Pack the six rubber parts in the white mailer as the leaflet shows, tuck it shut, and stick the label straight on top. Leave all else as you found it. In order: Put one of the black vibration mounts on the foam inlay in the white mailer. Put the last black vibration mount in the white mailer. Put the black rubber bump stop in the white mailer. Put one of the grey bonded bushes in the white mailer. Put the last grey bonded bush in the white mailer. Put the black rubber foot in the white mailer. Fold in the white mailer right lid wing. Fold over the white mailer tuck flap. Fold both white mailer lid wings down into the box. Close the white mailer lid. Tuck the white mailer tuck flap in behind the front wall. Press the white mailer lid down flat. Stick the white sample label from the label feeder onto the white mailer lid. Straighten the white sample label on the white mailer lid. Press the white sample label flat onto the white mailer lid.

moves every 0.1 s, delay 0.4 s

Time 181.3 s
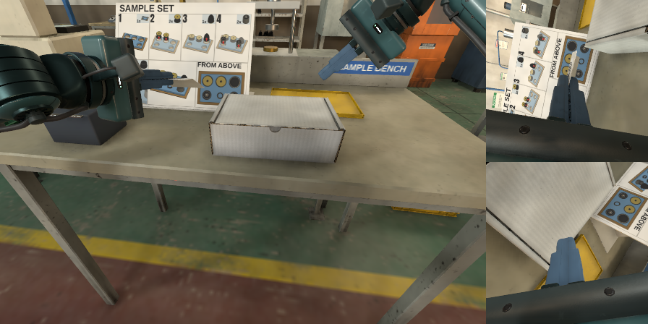C536 R542531371443576532434435537000e595530295 L467528360546521586497597478000e377540280 E507536

R499501500500499500500 L513499501
R499503500500498500500 L521499500499499501500
R498503501500498500500 L525500500498499501500
R497504501500498500500 L530501500e520495527
R496504500500497500500 L531502501499499500500
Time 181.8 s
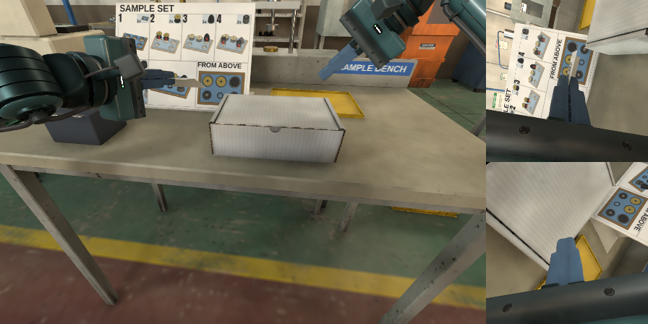C536 R541531371443576531434435537000e595530295 L469528360546521586497597478000e378540282 E507536

R497503499501497500500 L532502500499499500500
R498503500501497500500 L533503500498499500500
R498502500500497500500 L533501500
R497503500 L532500501499499500500
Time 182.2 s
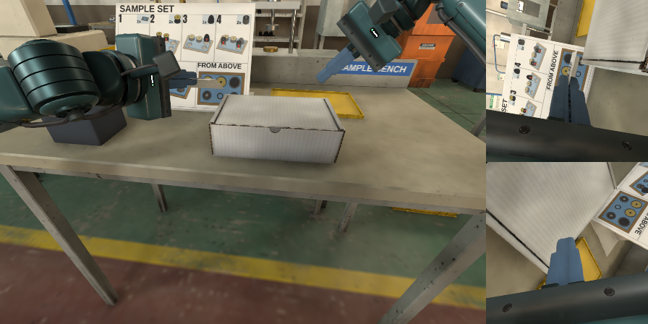C536 R540533371442576529432435535000e595531296 L481529360545523586497597476000e387539294 E507536

R497503500500498500500 L532500501498499501500e530492521
R497504500501497500500 L532500501
R497503499500497501500 L532502501499500500500
R496502499500497501500 L531503501499500500500
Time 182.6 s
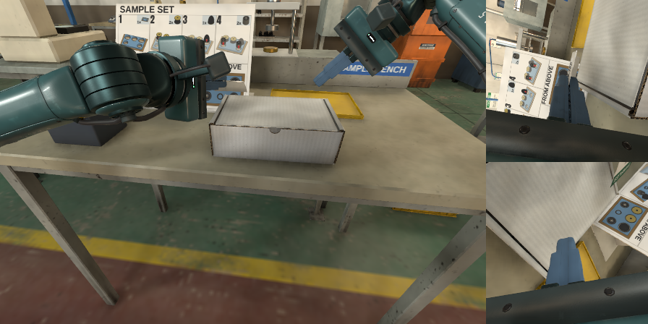C536 R539534371441576527431435532000e594531296 L496529360543525586497596473000e399539305 E507536

R497503500500497500500 L529504501
R497503501 L527504501
R498502500500499500500 L521506500
R499502500500499500500 L514506500
